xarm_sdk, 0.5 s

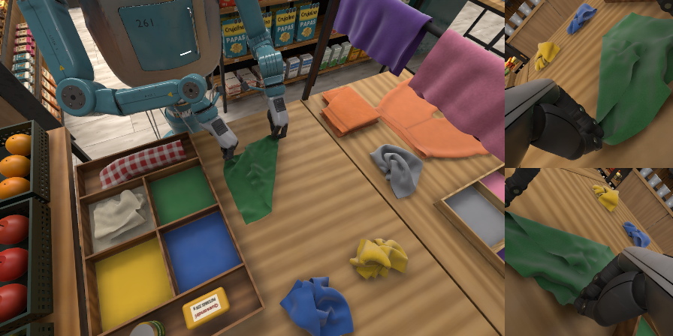R 486 56 794, 0 0 -100, 95 31 0, 0, tips 12 44 123, 20 44 123, 4 46 125. L 465 237 783, 0 0 -100, -100 1 0, 0, tips 12 -40 124, 21 -48 125, 5 -49 124. Base. Camera 889 -71 1379, -47 26 -85, 42 91 4
right.set_servo_cartesian([485.9, 56.3, 794.5, 179.9, 0.1, 108.0])
right.set_gripper_position(0)
right.move_thumb(12.1, 43.9, 122.9)
right.move_index(20.3, 44.1, 123.4)
right.move_middle(4.0, 46.1, 125.4)
left.set_servo_cartesian([465.5, 237.2, 782.7, -179.8, 0.0, -90.3])
left.set_gripper_position(0)
left.move_thumb(12.1, -39.6, 124.2)
left.move_index(21.4, -48.3, 125.0)
left.move_middle(4.8, -49.4, 124.5)
base.move(0.0, 0.0, 0.0)

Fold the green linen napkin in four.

right.set_servo_cartesian([485.5, 54.6, 795.4, 180.1, -0.3, 107.5])
right.move_thumb(18.4, 65.1, 112.9)
right.move_index(19.2, 31.2, 116.5)
right.move_middle(5.0, 37.7, 120.6)
left.set_servo_cartesian([465.5, 237.2, 782.6, -179.8, 0.0, -90.3])
left.move_thumb(18.6, -66.1, 112.7)
left.move_index(18.8, -30.9, 116.8)
left.move_middle(5.0, -42.4, 120.8)
